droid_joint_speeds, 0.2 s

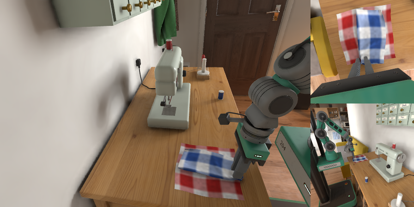R joints -12 -20 25 136 1 32 10, 339 54 39, 11 0 -99, 3 -100 0, 16. Torso joints 431. Camera 487 441 511, 19 -83 -52, -98 -19 -6

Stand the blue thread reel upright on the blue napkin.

[0.43, -0.45, -0.21, 0.09, -0.04, 0.56, -0.33, 0.51, -0.012]
